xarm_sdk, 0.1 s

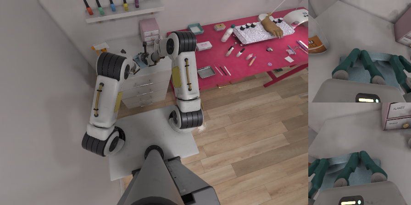R 639 -82 62, 85 23 -47, 26 -97 0, 2. L 617 17 63, 88 13 -46, 14 -99 0, 2. Camera -2 -16 675, 35 -10 -93, -26 -96 0
right.set_servo_cartesian([639.3, -81.7, 62.3, -180.0, -62.2, 15.1])
right.set_gripper_position(18)
left.set_servo_cartesian([617.3, 17.4, 62.9, -179.6, -62.3, 7.8])
left.set_gripper_position(19)

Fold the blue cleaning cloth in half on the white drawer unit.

right.set_gripper_position(0)
left.set_gripper_position(0)
